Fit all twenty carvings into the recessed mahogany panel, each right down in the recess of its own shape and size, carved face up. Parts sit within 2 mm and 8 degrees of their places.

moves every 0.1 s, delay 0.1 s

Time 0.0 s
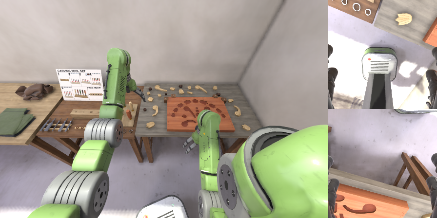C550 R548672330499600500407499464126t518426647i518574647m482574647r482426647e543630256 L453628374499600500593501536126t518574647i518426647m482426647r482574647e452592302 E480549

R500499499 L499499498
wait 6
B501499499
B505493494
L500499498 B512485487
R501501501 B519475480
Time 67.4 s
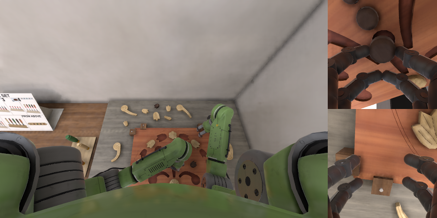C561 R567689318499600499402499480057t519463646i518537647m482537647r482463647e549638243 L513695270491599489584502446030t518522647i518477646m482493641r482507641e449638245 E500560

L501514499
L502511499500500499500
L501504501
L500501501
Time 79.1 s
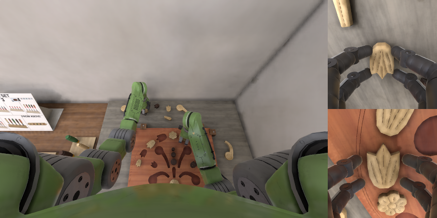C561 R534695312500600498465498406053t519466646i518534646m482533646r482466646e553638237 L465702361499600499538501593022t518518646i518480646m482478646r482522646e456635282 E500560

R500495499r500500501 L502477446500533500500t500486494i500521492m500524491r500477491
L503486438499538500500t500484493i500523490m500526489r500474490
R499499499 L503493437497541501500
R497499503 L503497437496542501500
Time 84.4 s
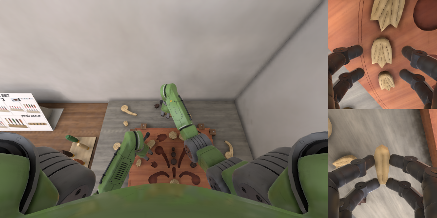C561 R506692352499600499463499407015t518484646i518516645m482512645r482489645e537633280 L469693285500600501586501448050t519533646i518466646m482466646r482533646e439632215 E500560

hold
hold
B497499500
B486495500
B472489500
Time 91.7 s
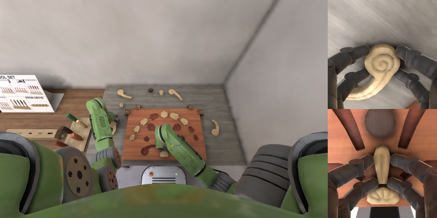C561 R501698296501600501600499501021t518481646i518519645m482514645r482486645e556636242 L409707336499600500581501559031t519524646i518477646m482476646r482525646e442639266 E500560

R503492501t500485501i500515501m500518501r500482501 L503487498500498500500m500523491
R511490505500503500500t500488501m500516501r500484501 L510479494500493500500i500520493m500522492
R522489510500506500500m500510501 L518473489500486500500
R536491517500510500500 L528474482499478500500
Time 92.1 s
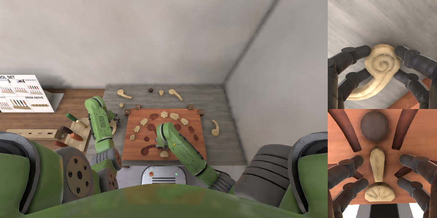C561 R505695299500600501600500497049t518467647i518532646m482531646r482469646e557635240 L413700333499600500575501567029t520523645i518477645m482476646r482524646e444638263 E500560

R548495522499513500500 L535478476499472500500
R556498524500515499500 L538487473499468500500
R559499524500515499500m500501500 L538495473499467500500
R561500521500515499500r500499500 L537500474499468500500
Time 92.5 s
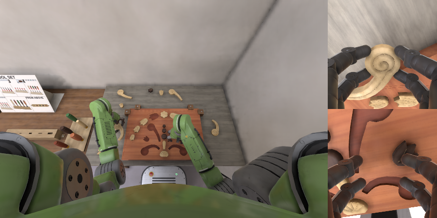C561 R526693309500600499597500477050t518467647i518533646m482533646r482467646e554634238 L428693324499600499539501592029t520523645i518477645m482476646r482524646e450640251 E500560

R562501520500516499500 L535501474500468499500
R563502518500516498500 L535501472500469499500
R563502516500516498500 L534499471500470499500
R563501513501516499500 L533499471499470499500
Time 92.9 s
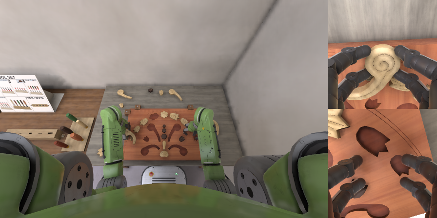C561 R552694318500600499589500455050t518467647i518533646m482533646r482467646e550634241 L442694313499600499495501600029t520523645i518477645m482476646r482524646e453640237 E500560

R564501511501515499500 L533500473499471498500
R562504510500515498500 L531500474500472497500
R559508509500514498500 L530501474500472496500
R549510507500512498500 L528501475500473496500
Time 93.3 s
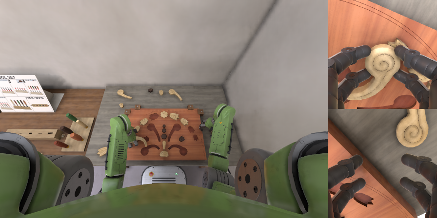C561 R578696323499600499578500437050t518467647i518533646m482533646r482467646e552635251 L455694302502600500455501589029t520522645i518477645m482476646r482524646e451640225 E500560

R537510504500509499500 L527500476500474495500
R522508502500505499500 L525499476500475494500
R510506500 L522500476500477494500
R503502499500501499500 L518501480500481495500
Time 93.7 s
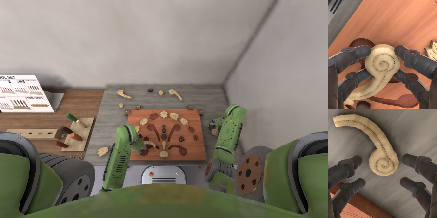C561 R588700324499600499572500430050t518467647i518533646m482533646r482467646e554635255 L466693293508600502427505568029t520522645i518477645m482476646r482524646e445637215 E500560

L514502484499486496500
L509502491499491497500
L504502496
L501501499500499499500
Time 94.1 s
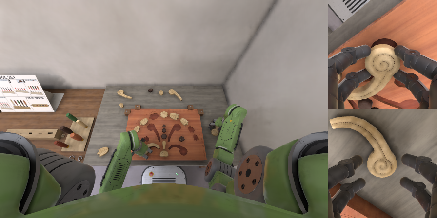C561 R589700324500600499571499430050t518467647i518533646m482533646r482467646e555635256 L471694289512599503418508556029t520522645i518477645m482476646r482524646e441636213 E500560

R500500500 L500500499
hold
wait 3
L499500500t498487496i501520493m501522492r501477492
R499500499 L499501500i501520493m501522492r501477492
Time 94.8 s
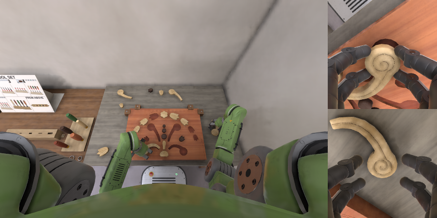C561 R589700324500600499571499430050t518467647i518533646m482533646r482467646e555635256 L471694289512599503418508556029t520522645i518477645m482476646r482524646e441636212 E500560

Li501520493m501522492r501477492
Li501520493m501522492r501477492
Li501520493m501522492r501477492
Li501520493m501522492r501477492
R500501499 L499503500500499500500i501520493m501522492r501477492
R500503499 L499510500501499501500i501520493m501522492r501477492
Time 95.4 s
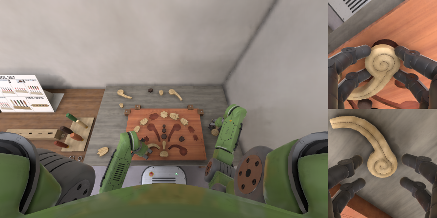C561 R589700324500600499571499430050t518467647i518533646m482533646r482467646e555635256 L471695289512599503418508556029t519523645i518477645m482476646r482524646e442636212 E500560

R499506499501500499500 L498512500501499501500i501520493m501522492r501477492
R499507499 L498508500i501520493m501522492r501477492
R499508499 L497502499i501520493m501522492r501477492
R500508500 L497500498i501520493m501522492r501477492
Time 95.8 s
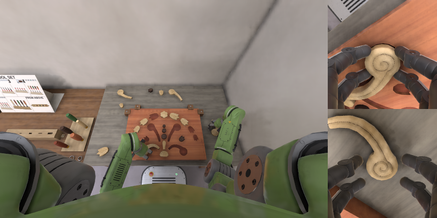C561 R589703324501600500571499430050t518467647i518533646m482533646r482467646e554636255 L470699289511599504417507555029t519523646i518477645m482476646r482524646e442636212 E500560

R500507500 L497501499499500502500i501520493m501522492r501477492
R499505499 L499502499498500505500i501520492m501522491r501478491
R499505499 L500503499498500507500i501520492m501523491r501478491
R499504499 L500503499497500508500i501520492m501523491r501478491
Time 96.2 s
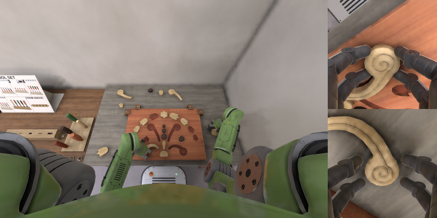C561 R588706324501600500571499430050t518467647i518533646m482533646r482467646e554637255 L469699289507600502417505555029t519522646i518477645m482476646r482523646e439637214 E500560

L500502499497500507500i501520493m501522492r501478492
L501502499i501520493m501523492r501478492
L500502499499500502500i501520493m501522492r501478492
L500501499i501520493m501522492r501478492
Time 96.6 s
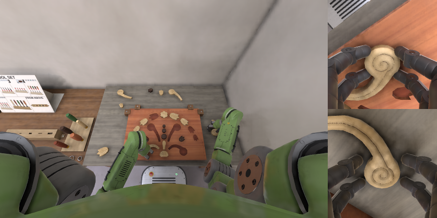C561 R588707324501600500571499430050t518467647i518533646m482533646r482467646e554637255 L470700289499600499417500555029t519523646i518477645m482476646r482523646e439639218 E500560

Li501520493m501522492r501478492
Li501520493m501522492r501478492
L499501499500500500500i501520493m501522492r501478492
Li501520493m501522492r501478492
Li501520493m501522492r501478492
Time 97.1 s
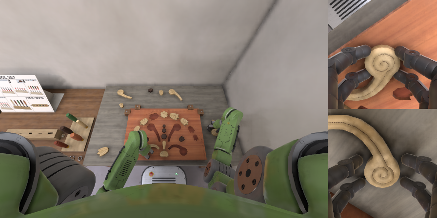C561 R589707324501600500571499430050t518467647i518533646m482533646r482467646e554637255 L470700289499600499417500555029t519523646i518477645m482476646r482523646e439639219 E500560

L499500499i501520493m501522492r501478492
L500498499i501520493m501522492r501478492
L499495498501500497500i501520493m501522492r501478492
L498491498503499491500i501520493m501522492r501478492
L498494498503499489500i501520493m501522492r501478492
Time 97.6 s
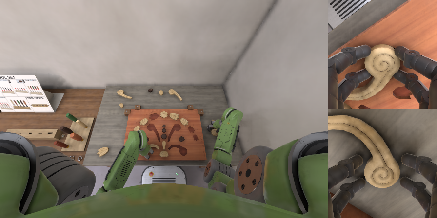C561 R589707324501600500571499430050t518467647i518533646m482533646r482467646e554637255 L470699288502600500417502555029t519523646i518477645m482476646r482523646e440638215 E500560

L499500498i501520493m501522492r501478492
L499504498
L498504499
L497502499
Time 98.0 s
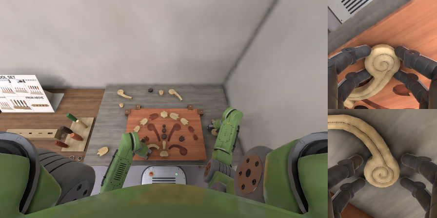C561 R589707324501600500571499430050t518467647i518533646m482533646r482467646e554637255 L470699289510599502416507555029t519523646i518477645m482476646r482523646e441637213 E500560

L497501498
L497502498499500502500
L498503499498500505500
L499503500498500507500
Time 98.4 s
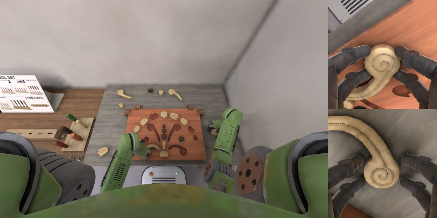C561 R588707324501600500571499430050t518467647i518533646m482533646r482467646e554637255 L469699288508600501416506554029t519522646i518477645m482476646r482523646e440637214 E500560

L501504500497500507500
L502504500497500506500
L502503500498500504500
L502503500
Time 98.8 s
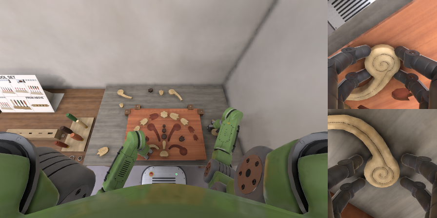C561 R589707324501600500571499430050t518467647i518533646m482533646r482467646e554637255 L470699289499600498416500554029t519523646i518477645m482477645r482523646e439639219 E500560

Li501520493m501521493r501478492
R500500500 L501503500
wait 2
L500500500
L500496500500500500500
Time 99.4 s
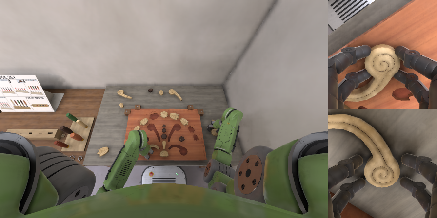C561 R589707324501600500571499430050t518467647i518533646m482533646r482467646e554637255 L470699289499600498416500554029t519523646i518477645m482477645r482523646e439639219 E500560

L500491500502500495500
L500487500504500490500t499486495i501520493m501522493r501478492
L500490500503500492500i501520493m501522493r501478492
L500495499i501520493m501522492r501478492
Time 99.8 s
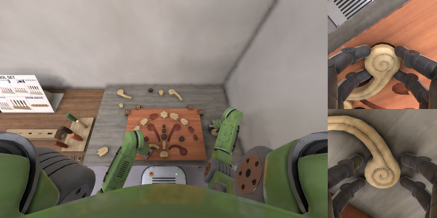C561 R588707324501600500571499430050t518467647i518533646m482533646r482467646e554637255 L470695289507600501416506554029t519523646i518477645m482476646r482523646e441637214 E500560

L499499500501500499500
L499500500
L500500500500500500500
hold
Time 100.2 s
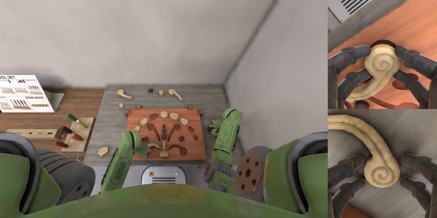C561 R589707324501600500571499430050t518467647i518533646m482533646r482467646e554637255 L470695289509600502416506554029t519523646i518477645m482476646r482523646e441637214 E500560

Li501520493m501522492r501478492
L500501499
L500507499501500499500
L499512500502500498500i501520493m501522492r501478492
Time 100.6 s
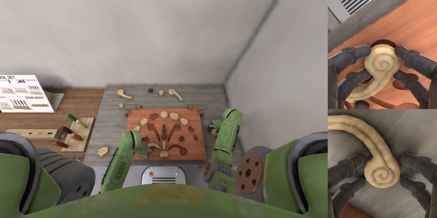C561 R589707324501600500571499430050t518467647i518533646m482533646r482467646e554637255 L470696289509600502416506554029t519523646i518477645m482476646r482523646e441637214 E500560

L498510500i501520493m501522492r501478492
L497505499i501520493m501522492r501478492
L497502498i501520493m501522492r501478492
L497500498i501520493m501522492r501478492
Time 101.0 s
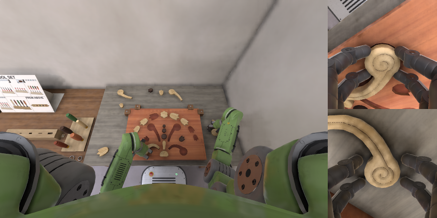C561 R589707324501600500571499430050t518467647i518533646m482533646r482467646e554637255 L470699289510599503416507554029t519523646i518477645m482476646r482523646e441637212 E500560

L499500498499500503500i501520493m501522492r501478492
L500502499498500507500i501520493m501522492r501478492
L500502499497500508500i501520493m501522492r501478492
L501502500497499507500i501520493m501522492r501478492
